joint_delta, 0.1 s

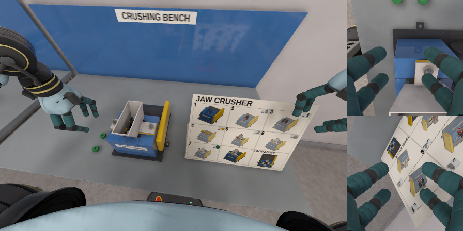R joints 144 81 -109 121 116 -115 15, 331 -332 314, 0 -1 -100, 87 49 0, 36, tips 19 -26 131, 19 26 131, -19 26 131, -19 -26 131. L joints -28 90 52 133 -73 106 43, 319 320 233, 1 -2 -100, 100 -4 1, 42, tips 19 29 131, 19 -29 131, -19 -29 131, -19 29 131. Torso joints 638. Camera 126 7 550, 60 5 -79, 9 -100 0

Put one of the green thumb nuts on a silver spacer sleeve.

R501497501498502498501501t500500501i500500500m500500500r500501500 L451383502513388537416499i500500500m500500500r500500500 T498
